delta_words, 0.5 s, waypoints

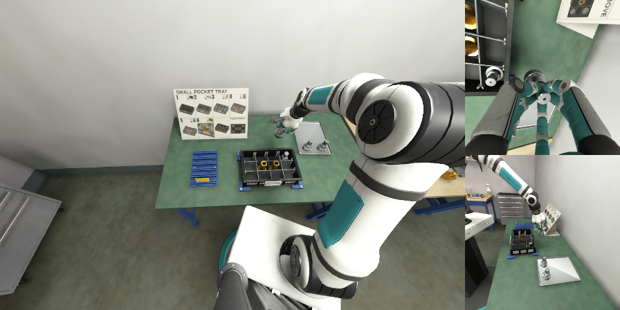R 261 611 557, -8 94 33, 62 -21 75, 19, tips 0 -17 146, 16 -6 146, 10 14 146, -11 13 146, -17 -6 146. Base. Camera 799, 0 85 53, 100 0 0

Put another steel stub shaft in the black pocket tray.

R left 160 down 20 near 100 tipnear 2 ccw 27 close 15t500515491i479507486m486480486r515482485l524508485 B500500500
